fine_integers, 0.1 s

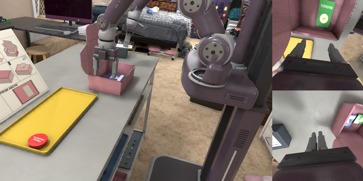R 516 -277 944, 13 21 -97, -37 92 15, 10. L 480 111 912, 0 4 -100, -100 -3 0, 76. Base. Camera 151 875 1283, 20 -86 -47, -96 -28 10
51604,-27744,94403,-5345,29072,2787,996,48030,11104,91170,-22308,21741,391,7640,0,0,0

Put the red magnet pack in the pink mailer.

51583,-27779,94402,-5325,29067,2771,998,48498,16023,91186,-22166,21605,791,7640,12,3,-1
